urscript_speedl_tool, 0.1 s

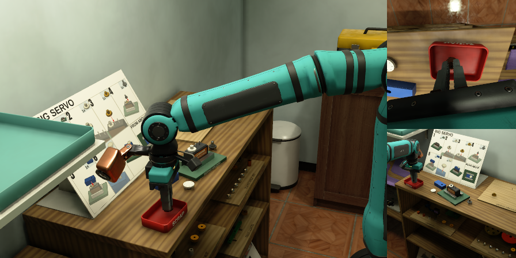R -94 647 955, 0 100 0, -22 0 -98, 9. Camera 688, -2 42 91, 100 4 0

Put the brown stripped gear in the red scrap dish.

speedl(in_tool([0.006, -0.001, 0.010, 0.00, 0.00, 0.00]), a=5)
rq_move(254)
